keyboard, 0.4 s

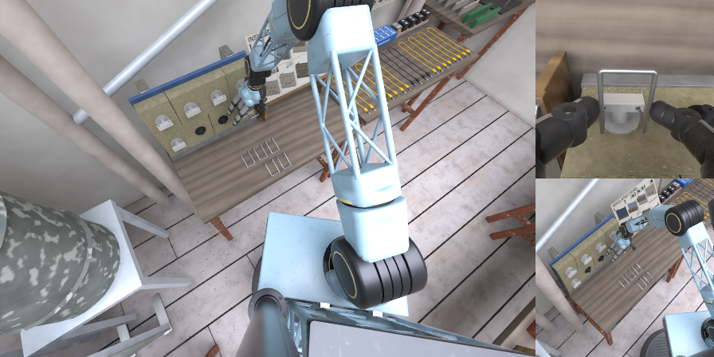R -83 832 748, -17 97 16, -84 -6 -54, 43, tips 0 -34 176, 30 100 175, 0 33 178, -30 97 176. Base. Camera 1015, 0 91 42, 100 0 0

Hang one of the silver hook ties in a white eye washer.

> a1 f10 w5 k2 x15
